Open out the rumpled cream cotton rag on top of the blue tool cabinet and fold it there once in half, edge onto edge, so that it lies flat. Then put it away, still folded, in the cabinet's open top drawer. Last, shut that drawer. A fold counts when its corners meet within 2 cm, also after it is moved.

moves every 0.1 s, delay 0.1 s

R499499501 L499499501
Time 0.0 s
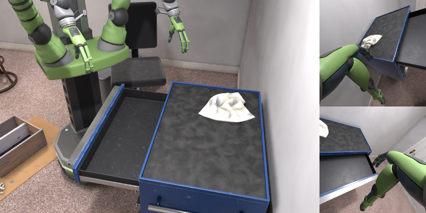C537 R417650527500600500554500416118t515472641i523610644m506610644e326571600 L520676623500600500446500584118t515527641i523390644m506390644e465571715

Li499500500m500502500
Li497500500m499521499
Li495500500m498554481
Li494500500m500567457
Li495500500m502549443
hold
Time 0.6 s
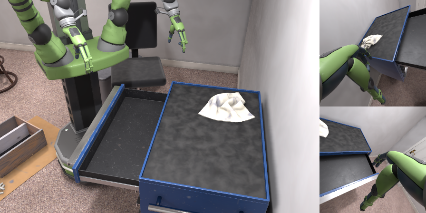C537 R417650527500600500554500416118t515472641i523610644m506610644e326571600 L520676623500600500446500584085t515528641i516390644m506464592e465571715

hold
Lm500501494
hold
Ri499500500m500498500
Ri497500500m499475497
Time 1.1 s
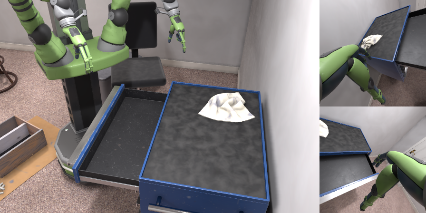C537 R417650527500600500554500416118t515472641i523610644m506608644e326571600 L520676623500600500446500584085t515528641i515390644m506466581e465571715

Ri495500500m498442479
Ri494500500m500432451
Ri495500500m502454449
Rm502482463
hold
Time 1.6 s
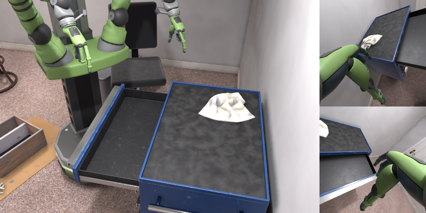C537 R417650527500600500554500416085t515472641i515610644m506534588e326571600 L520676623500600500446500584085t515528641i515390644m506466581e465571715

Rm500499493
Rm500500497
hold
Re503499503
hold
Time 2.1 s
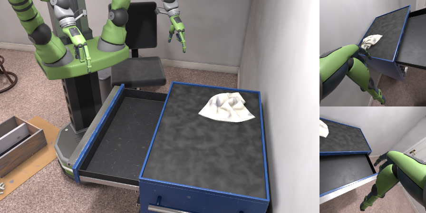C537 R417650527500600500554500416085t515472641i515610644m506533581e326571601 L520676623500600500446500584085t515528641i515390644m506466581e465571715

Re506497506
hold
Re506497506
hold
Re507498507
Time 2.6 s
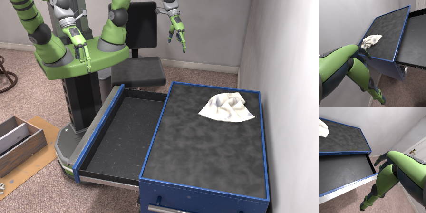C537 R417650527500600500554500416085t515472641i515610644m506533581e328570603 L520676623500600500446500584085t515528641i515390644m506466581e465571715

hold
Re508497508
hold
Re509497508
R501500501t500503501i500497500 Lt500497501i500503500
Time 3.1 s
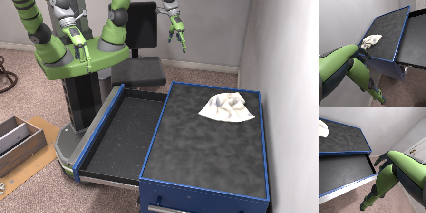C537 R417650527500600500554500416085t515472641i515610644m506533581e331569606 L520676623500600500446500584085t515528641i515390644m506466581e465571715

R509503501498499498500t500508502i500491500 L502500498t500492502i500509500
R519507501497497497500t500511502i500488500e516499502 L505500494t500489502i500512500
R533513502495495495500t500510503i500488500e526500501 L508501489500499500500t500490503i500512500
R545517503494493493500t500512500i500488500 L511502486t500488500i500512500
R553520503492492491500i500488500 L513503484500498500500i500512500
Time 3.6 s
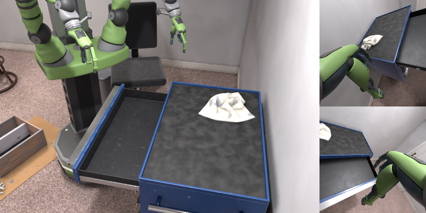C537 R431655527507600494559492420058t515489644i515592644m506533581e339569607 L523677619500600500445500584058t515511644i515408644m506466581e468572712

R556522503492492490500t500507499i500488500 L514502483t500494499i500512500
R557523504492492490500t500506501i500488500 L514502483t500494501i500512500
R558523504492492490500i500488500 L514502483499499500500i500512500
R558522503492492490500t500508499i500488500 L515502483t500491499i500512500
R558522503491492490500t500506500i500495500 L515502482500498499500t500494500i500505500
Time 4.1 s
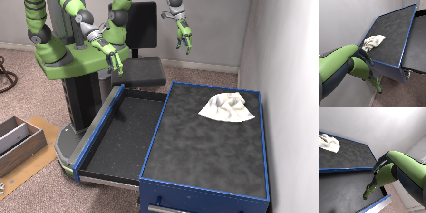C537 R455664527520597485565475429042t515497645i515574644m506533581e361572607 L529678612499600500444500583042t515503644i515426644m506466581e474574704

R557522502491492490500t500510501i500496500 L514502482t500490501i500504500
R557522502491491491500t500512502 L513502482500498499500t500488502
R557522502492491491500t499501500i500496499m500500499 L514502483t499498500i500504499
R557523502492492490500t499502500i500496499m500500496 L514502483t499499500i500504499m500500497
R557523502492492490500t499504500i500501500m500499500 L513502483500499500500t499496500i500499500m500501500
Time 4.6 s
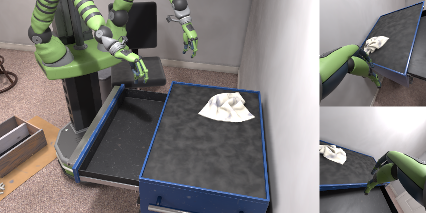C537 R482674527535591477569458441032t516505646i515568643m506534580e386583610 L536679604500600500442500581031t516495646i515432643m506466580e480576697

R557523502491492490500i500502501 L513502484500498500500i500498501
R557523501491492490500t499501500 L512501485
R556523501491491490500t499503500i500497499m500499499 L511501485i500503500m500501500
R556523502491491489500i500500499m500499501 L510501486500499500500t499498500i500500499m500501501
R556523502491491489500i500498500m500499500 L510501486500498500500i500499500
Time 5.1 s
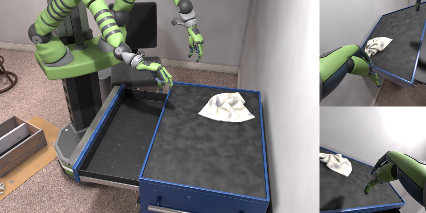C537 R511685527553580471568440459027t516510646i515569643m506535580e408601610 L543681596499600500440499580027t516490646i515431643m506465580e485579690

R555523502492492490500i500502501m500499501 L511502485
R555522501494494492500 L512502484
R555522500 L513502483
R557522501 L512501485
R556523501 L509501488
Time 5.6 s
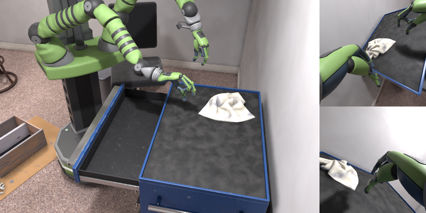C537 R537695528561573470566432468027t516510646i515570644m506535580e421624606 L548682589499600500439499579027t516490646i515429644m506465580e489583684

R553524501 L506500491
R543525502 L504500493
R532525501 L502499495
R518522500
R508518500
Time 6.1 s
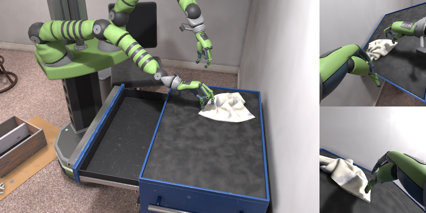C537 R553706528561573470566432467027t516510646i515570644m506535580e427648600 L551683587499600500439499579027t516490646i515429644m506465580e491585681

R502510500 L499499500
hold
hold
R498501500t499500500
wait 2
Rt498499500
L497498501
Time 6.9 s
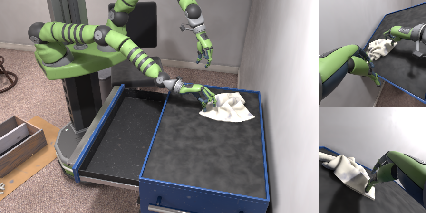C537 R554708528561573470565432468026t516512646i515570644m506535580e427652600 L551683587500600500439499579027t516490646i515429644m506465580e491585681

hold
hold
L498498500
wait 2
R495501501500500501500t498499499
R491501504501500503500
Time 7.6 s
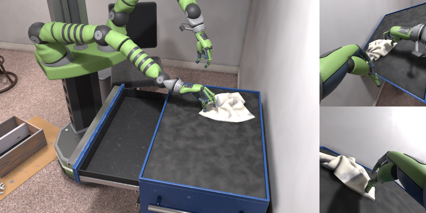C537 R554708528561573470565432468026t515512647i515570644m506535580e427651600 L550682587500600500439499579027t516490646i515429644m506465580e491585681

R485501508502501505500t498498499
R479501512504502508500
R475500516505503510500
R472500517506503511500t499497499
R472499518506503512500t499496499
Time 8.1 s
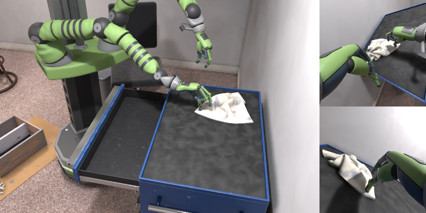C537 R547709533553580472571440463025t515513646i515570644m506535580e426638605 L550682587500600500439499579027t516490646i515429644m506465580e491585681

R471498517506502512500
R472497517506502512500
R473496516506503511500
R477496515506503510500
R480496513505502508500t499499500
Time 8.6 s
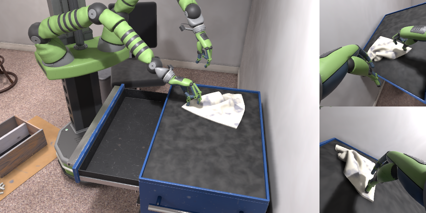C537 R534709540538590478578456455027t515510646i515570644m506534580e421623607 L550682587499600500439499579027t516490646i515429644m506465580e491585681

R484497510504501507500t500501500
R487497507503501505500
R491498505
R494498503501501502500
hold
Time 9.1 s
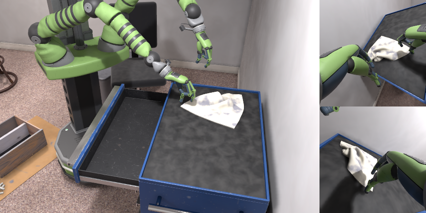C537 R528709544530594482580465452027t516510646i515570644m506534580e418618607 L550682587500600500439499579027t516490646i515429644m506465580e491585681

hold
hold
R499499499501500500500 L500500494499502497500
R499499499503501501500 L501501487499505495500
R499499498505502502500 L504503477498510491500
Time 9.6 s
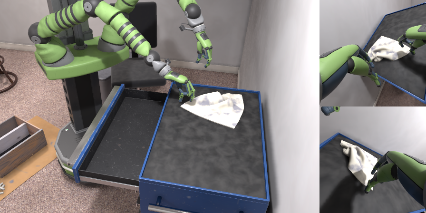C537 R528708544529594483580466451027t516510646i515570644m506534580e418618606 L551682586501600500440501580027t516490646i515429644m506465580e491585680

R500499498506502502500 L506505470498513489500
R500499498506502502500 L507506465497515487500
R500499498507503503500 L507506462497516487500
R500499498507503503500 L507506462496516486500
R500499498507503503500 L508506462496517486500
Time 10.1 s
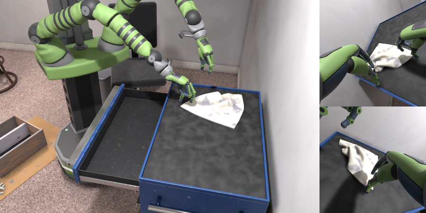C537 R528709543524597491579475445027t516510646i515570644m506534580e416620599 L555685569519598494461514591027t516490646i515429644m506465580e495591672

R499499498507503503500 L508507462496517486500
R500498498507503503500 L508507462497517486500
R500499498508503503500 L509507463497516486500
R500499498508503503500 L508506463496516486500
R499499497507503503500 L509507465496516486500
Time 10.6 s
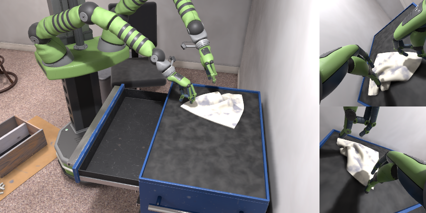C537 R529709543519598500578485439027t516510646i515570644m506534580e415623593 L560688554535592483487522597027t516490646i515429644m506465580e502600664

R499499498507503503500 L508508467496517486500
R499500498507503503500 L507508470497517486500
R500499498507503503500 L506508472496517486500
R500499498507503504500 L505507474496516486500
R499499498507503504500 L505508476496516487500
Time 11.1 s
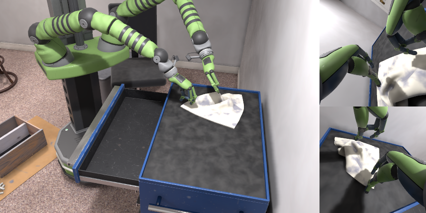C537 R529709542515598510575495435027t516510646i515570644m506534580e416629589 L565692538547582468517527595027t516490646i515429644m506465580e514617663

R499499499507502503500 L506509473497514488500
R499500498505502502500 L510511470497511490500
R499500498503501501500 L512515461498507494500
L513519455
R499499499 L511522457499501499500
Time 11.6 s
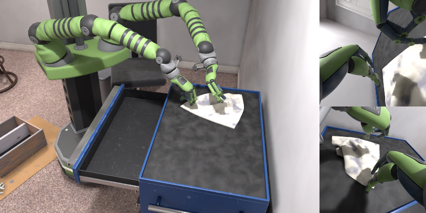C537 R529709542511598517573503432027t516510646i515570644m506534580e417635587 L570697524552574457537526589027t516490646i515429644m506465580e523646657

R498500500 L509522463
L506517474
L503513482
L500507491
hold
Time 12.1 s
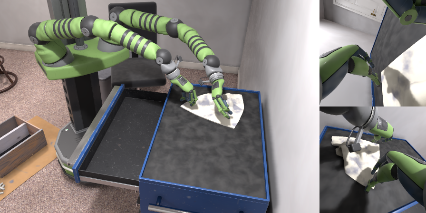C537 R529710541511598518573504432027t516510646i515570644m506534580e417635587 L574705510552573456537527589027t516490646i515429644m506465580e516662642

hold
R499499501
L498498501
hold
R498499500 L498499501
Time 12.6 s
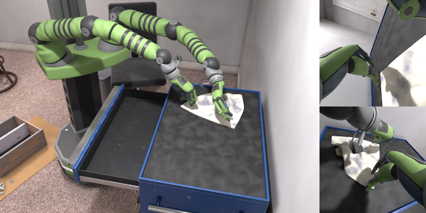C537 R529710541511598518573504432027t516510646i515570644m506534580e417635587 L574706510552573456537527589027t516490646i515429644m506465580e516662642

R498502500 L498504501
R498505500 L498509501
R498507501 L498512501
R498506501 L498511501
R497504501 L498506501
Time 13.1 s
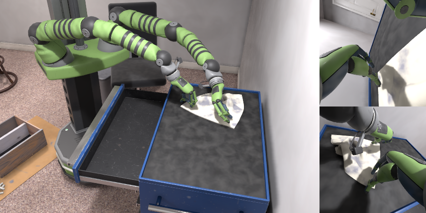C537 R529712541511598518573504432027t516510646i515570644m506534580e417636587 L574710510552573456537527589027t516490646i515429644m506465580e516665642

hold
hold
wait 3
R497498501 L497499501
hold
R497497501
